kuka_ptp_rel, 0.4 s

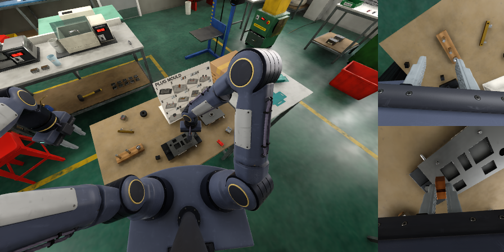R joints -26 47 -2 115 -34 31 60, 375 -45 103, 0 0 -100, 8 100 0, 16. L joints 12 -7 -18 110 -21 68 -122, 286 424 318, 0 0 -100, 99 -15 0, 50. Torso joints 589. Base. Camera 39 -5 786, 50 -5 -86, -9 -100 0

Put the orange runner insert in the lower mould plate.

R: PTP_REL {A1 -2.40, A2 5.80, A3 5.89, A4 -2.07, A5 -7.01, A6 0.60, A7 -12.18}
R: GRIP(9.0)
L: PTP_REL {A1 0.01, A2 0.07, A3 -0.02, A4 0.07, A5 0.00, A6 -0.13, A7 0.02}
